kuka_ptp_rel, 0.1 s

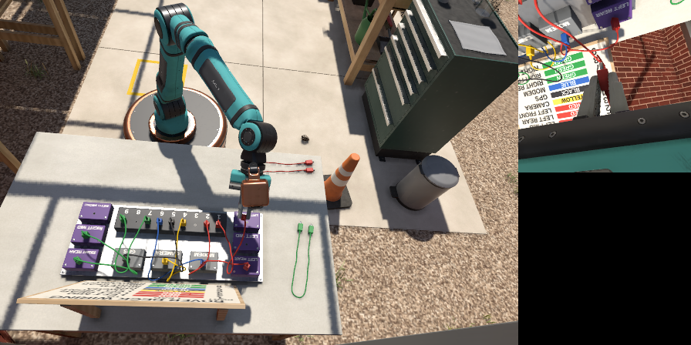R joints -40 13 80 -34 52 50, 782 478 1069, 73 3 -69, -5 100 0, 13. Camera 1151 457 1889, -53 4 -85, -15 98 14

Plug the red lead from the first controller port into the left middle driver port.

PTP_REL {A1 -1.45, A2 1.83, A3 1.37, A4 -8.18, A5 2.76, A6 10.62}
GRIP(0.0)
